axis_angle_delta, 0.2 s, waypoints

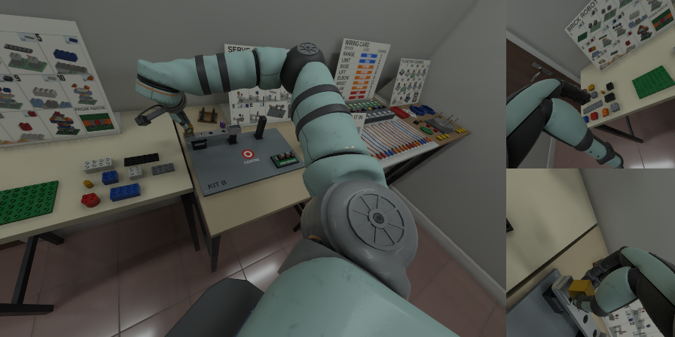R 576 -297 904, -22 -32 -92, 93 -35 -11, 15, tips 13 23 104, 18 50 106, 3 51 105. L 492 252 1101, 0 0 -100, -100 0 0, 81, tips 13 10 103, 18 -89 104, 3 -90 105. Base. Head -49 41. Camera 175 -64 1261, 32 -57 -75, -73 -65 19

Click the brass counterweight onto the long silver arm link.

right position: 0.0 0.0 0.0; rotation: 0.81 0.03 0.59 0.4; gripper: 0.1; thumb: 0.2 1.7 -0.5; index: -0.1 -1.3 -0.5; middle: 0.0 -0.5 -0.2
left position: 0.0 0.0 0.0; rotation: 0.96 -0.29 0.06 0.1
base: 0.0 0.0 0.0
